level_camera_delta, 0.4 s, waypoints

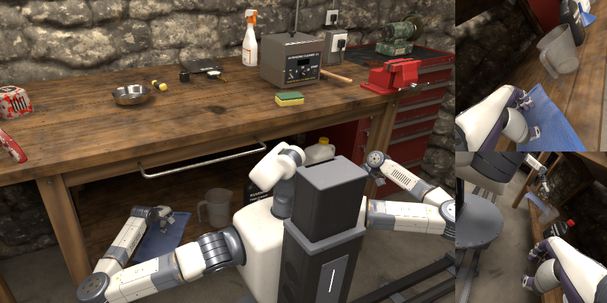R 453 856 1054, 1 100 1, -100 1 9, 30, tips 15 24 125, 21 70 126, 4 69 125, -13 70 121, -28 72 109. L -269 971 1060, 5 98 18, -26 19 -95, 37, tips 15 -21 125, 21 -73 125, 4 -74 125, -13 -74 121, -28 -76 109. Base. Camera 1477, -1 50 87, 100 2 0

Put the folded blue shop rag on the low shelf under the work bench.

R500500500500500500499t500500500i500501500m500500500r500500500l500500500 L458523381503488499501t500500500i500500500m500500500r500500500l500500500 B500500500
